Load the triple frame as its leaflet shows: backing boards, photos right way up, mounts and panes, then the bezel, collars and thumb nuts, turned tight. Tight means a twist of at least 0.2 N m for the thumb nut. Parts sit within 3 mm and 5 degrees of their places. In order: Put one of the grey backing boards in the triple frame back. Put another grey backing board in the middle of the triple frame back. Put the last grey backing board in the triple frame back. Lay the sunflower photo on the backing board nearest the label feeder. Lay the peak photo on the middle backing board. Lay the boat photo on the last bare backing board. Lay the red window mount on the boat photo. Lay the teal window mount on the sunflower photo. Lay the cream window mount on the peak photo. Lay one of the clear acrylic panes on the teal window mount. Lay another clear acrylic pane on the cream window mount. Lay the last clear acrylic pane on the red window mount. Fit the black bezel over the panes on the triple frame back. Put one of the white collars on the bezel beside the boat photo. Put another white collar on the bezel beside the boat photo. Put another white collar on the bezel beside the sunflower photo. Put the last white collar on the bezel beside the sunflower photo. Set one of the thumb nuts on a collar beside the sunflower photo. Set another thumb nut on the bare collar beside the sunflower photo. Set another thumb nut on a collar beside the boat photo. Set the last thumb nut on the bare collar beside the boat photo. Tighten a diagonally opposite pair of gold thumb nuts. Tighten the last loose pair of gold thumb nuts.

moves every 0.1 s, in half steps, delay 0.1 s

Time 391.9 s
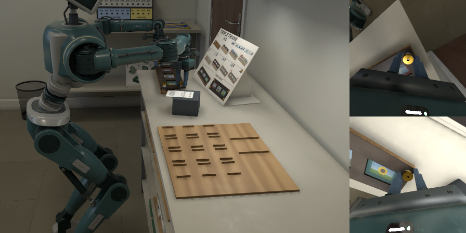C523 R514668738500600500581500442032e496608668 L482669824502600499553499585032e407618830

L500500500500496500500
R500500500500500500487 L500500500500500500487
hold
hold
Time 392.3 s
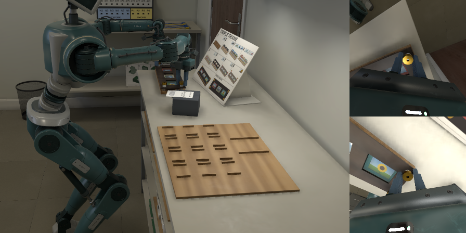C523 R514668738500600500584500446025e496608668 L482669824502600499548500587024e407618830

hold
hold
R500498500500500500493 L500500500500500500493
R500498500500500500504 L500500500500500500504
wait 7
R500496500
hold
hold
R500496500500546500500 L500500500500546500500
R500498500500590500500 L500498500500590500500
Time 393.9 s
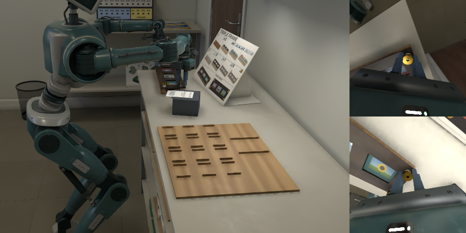C523 R514667738500600500582500443024e496608668 L482669824502600499551500586024e407618830

R500498500500610500500 L500498500500610500500
R500496500500610500500 L500498500500612500500e498490501
R500496500500612500500e498486501 L498498501500612500500
R500496500500612500500 L498498501500610500500
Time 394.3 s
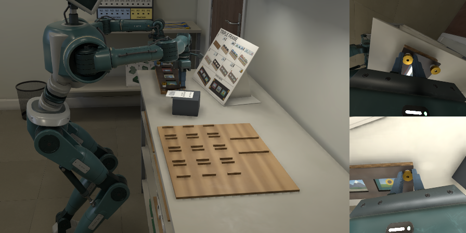C523 R511667738500600500518500402024e496607668 L481669825501600498597500524024e407617830

R498496501500612500500 L498498501500612500500
R498496501500612500500 L500498500500612500500
R498498501500612500500 L500498500500612500500
R499498503500610500500 L500498500500612500500
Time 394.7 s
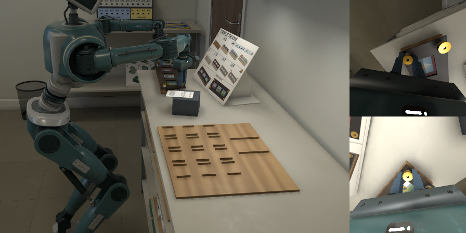C523 R510668741500600500441500419024e496605668 L481669825499600498585500447024e407617830

R499498503500610500500 L500498500500612500500
R499498503500610500500 L500498500500610500500
R498500501500612500500 L500498500500612500500
R498500501500614500500e497486504 L500498500499612498500
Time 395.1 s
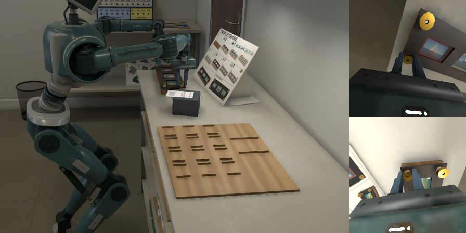C523 R510668743500600500401500486024e495604669 L482669826498600499521500402024e407617830

R498498501500612500500 L502498499499612498500
R499498503500612500500 L502498499500612500500
R500498500500612500500 L502500499500612500500
R500498500500612500500 L501500497500612500500e498490501
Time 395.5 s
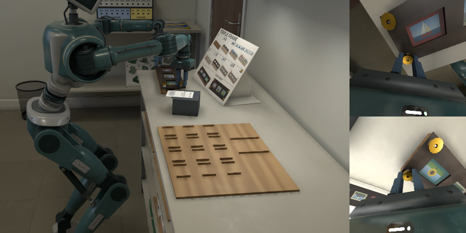C523 R513668745500600500422500562024e495602669 L482669826498600501443500418024e407617830

R500498500500610500500 L501500497500612500500
R501498502500610500500 L502500499500612500500
R501498502500612500500 L502500499500612500500
R501498502500612500500e496484505 L502500499500612500500
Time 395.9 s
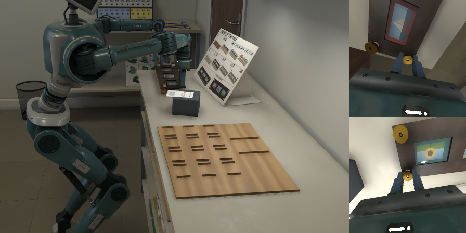C523 R516668744500600500491500600024e494600669 L483669825499600502401500484024e407616830

R500498500500612500500 L502500499500612500500
R500498500500612500500 L502498499500612500500
R500498500500612500500 L502500499500612500500
R500498500500612500500 L502500499500612500500
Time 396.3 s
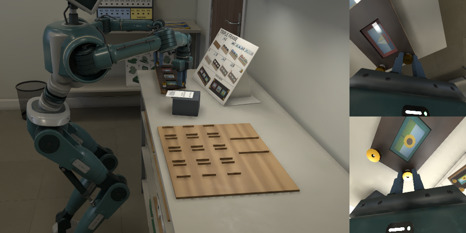C523 R517668741500600500565500576024e494597670 L483669825501600502420500560024e407616830

R500498500498612501500 L501500497500612500500
R500498500498604501515 L501500497500604500514
R500498500500568500508 L501500497500568500508
R500498500500526500500 L501500497500526500500
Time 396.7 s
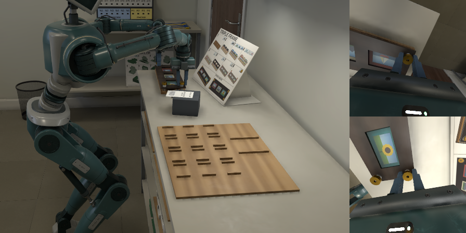C523 R516667739500600500599500510029e493595671 L482669824502600501483500599029e407616830

hold
hold
hold
hold
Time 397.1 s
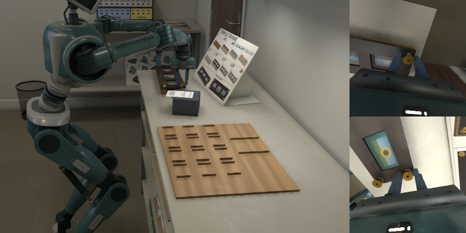C523 R516667739500600500600500505032e493594671 L482669824502600500488500599032e407616830

hold
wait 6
R500502500500456500500 L500500500500456500500
R500502500500412500500 L500500500500410500500
R499500498500390500500 L500500500500390500500e498494501
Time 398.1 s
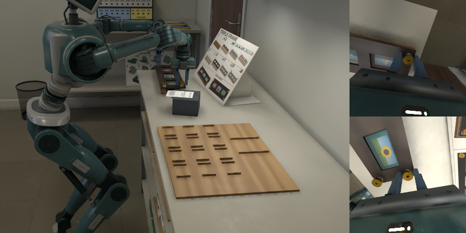C523 R516668739500600500599500516032e493595671 L482669824502600501477500597032e407616830

R499500498500388500500e503508494 L500500500500390500500
R500500500500388500500 L500500500500388500500
R500500500500388500500 L500500500500388500500
R500500500500388500500 L500500500500388500500
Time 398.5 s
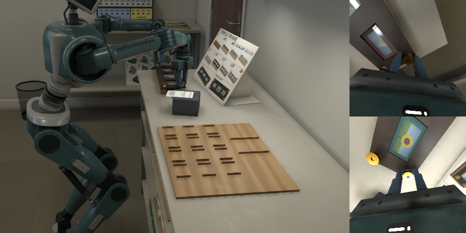C523 R517668742500600500557500582032e494597670 L483669824501600502414500551032e407616830

R500500500500388500500 L500500500500388500500
R500500500500388500500 L500500500499388498500
R502502499500388500500 L500500500499388498500
R500502500500390500500 L500498500500388500500
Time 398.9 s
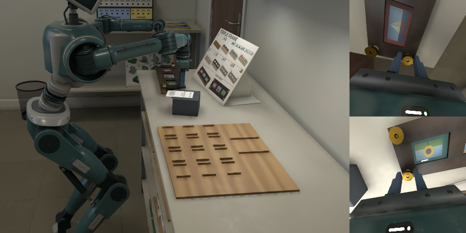C523 R515668744500600499480501598032e494600670 L483669825499600502404500473032e407616830

R500500500500388500500 L500500500500388500500
R500498500500388500500 L500500500500390500500
R500500500500388500500 L500500500500388500500
R500502500500390500500 L500500500500388500500e500498500
